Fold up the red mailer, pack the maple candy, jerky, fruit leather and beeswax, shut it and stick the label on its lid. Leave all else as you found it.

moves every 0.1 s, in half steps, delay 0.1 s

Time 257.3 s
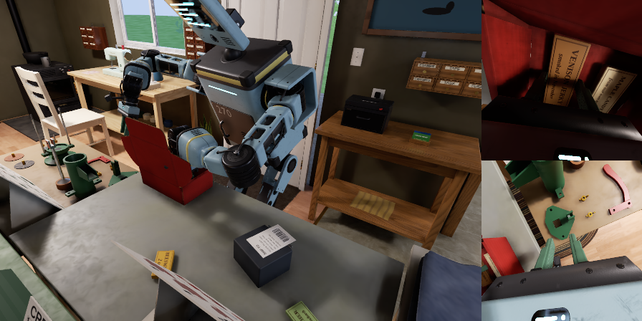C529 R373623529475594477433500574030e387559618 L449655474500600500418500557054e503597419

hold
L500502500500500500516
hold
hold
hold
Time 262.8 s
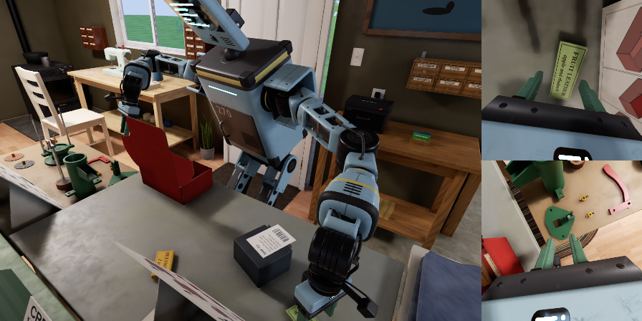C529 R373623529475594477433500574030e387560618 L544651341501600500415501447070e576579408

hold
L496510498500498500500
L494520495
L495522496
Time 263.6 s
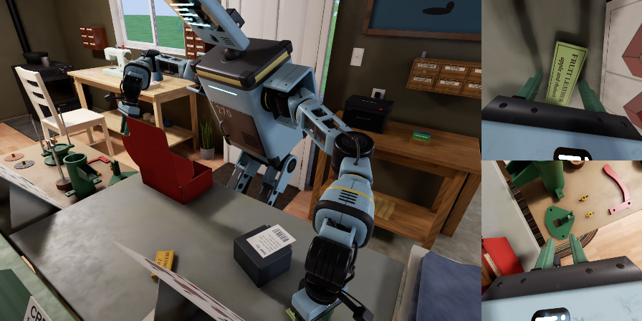C529 R373623529475594477433500574030e387560618 L543656340501600500415501447070e573581408

hold
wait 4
L502498501
hold
hold
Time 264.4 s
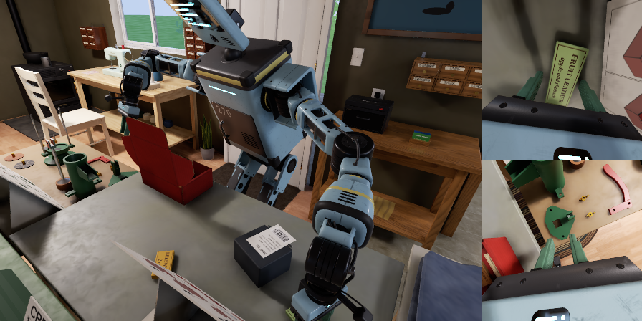C529 R373623529475594477433500574030e387560618 L543656340501600500415501447070e573581408

hold
L500502500500500500495
hold
L500500500500500500495
hold
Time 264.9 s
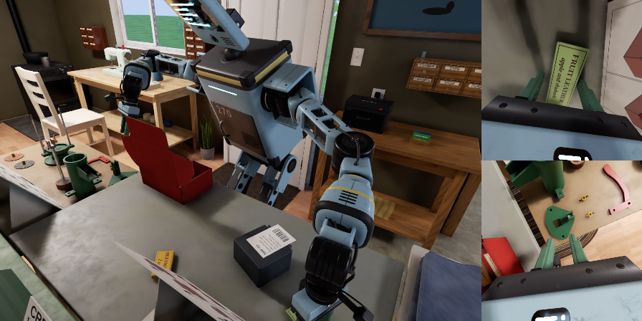C529 R373623529475594477433500574030e387560618 L543656340501600500415501447065e573581408

L500500500500500500495
hold
L500500500500500500495
hold
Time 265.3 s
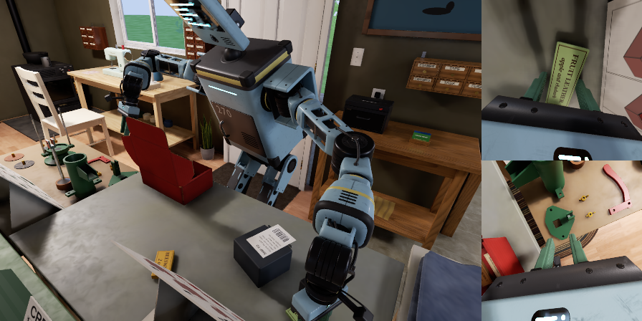C529 R373623529475594477433500574030e387560618 L543656340501600500415501447056e573581408

L500500500500500500495
hold
hold
hold
L500500500500500500495
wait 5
L501476503
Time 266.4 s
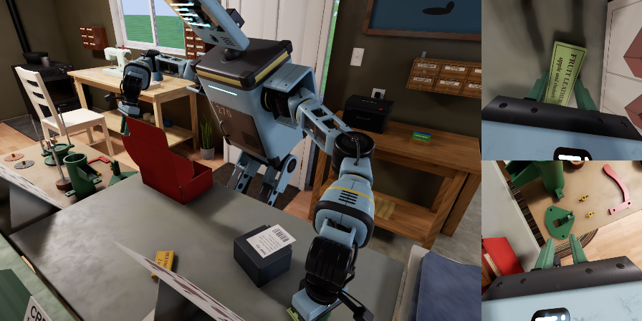C529 R373623529475594477433500574030e387560618 L543656340501600500415501447049e573581408

L501448503
L502426505
L502414510500502500500
L494416517
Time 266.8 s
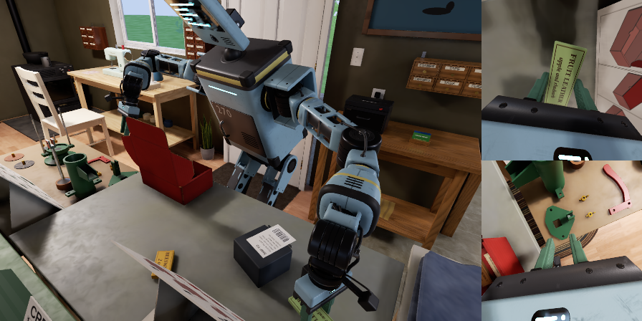C529 R373623529475594477433500574030e387560618 L543644341501600500415501447049e577578409

L486428527502502501500
L471446544502504501500
L460460561500504500500
L454472569500504500500
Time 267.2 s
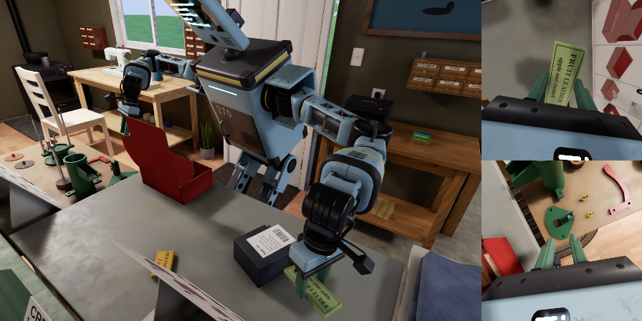C529 R373623529475594477433500574030e387560618 L539629349501600499414500449049e583573411

L450482572502506501500
L449488576502508501500
L447492579502508501500
L451494581502508501500
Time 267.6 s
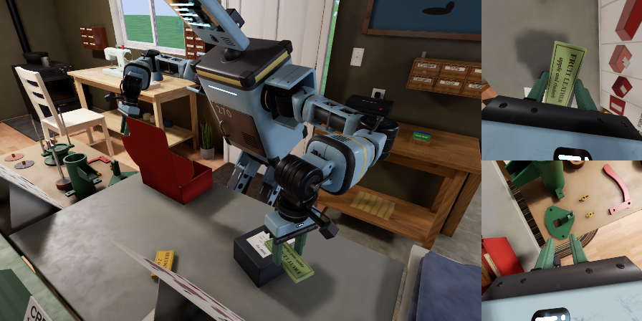C529 R373623529475594477433500574030e387560618 L528625365501600499412500453049e588571413

L452498582502508501500
L452502582502508501500
L450504583502510501500e490498493
L452502582500510500500
